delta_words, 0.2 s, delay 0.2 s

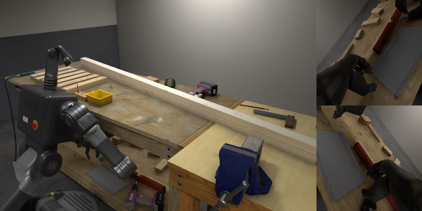R -249 1074 1335, 1 100 0, 18 0 98, 39, tips 15 20 124, 21 74 125, 4 74 125, -12 75 121, -28 76 110. L -483 1072 1531, 0 100 -1, -93 -1 -37, 38, tips 15 -21 125, 21 -74 126, 4 -74 125, -13 -74 122, -28 -76 109. Camera 1483, 0 40 92, 100 1 0

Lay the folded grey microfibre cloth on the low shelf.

R left 17 up 28 near 43 ccw 9 tipleft 1 open 10t500494500i500505500m500505500r500505500l500506500 L left 38 up 28 near 27 cw 9 open 13t500507500i500494500m500494500r500494500l500494500
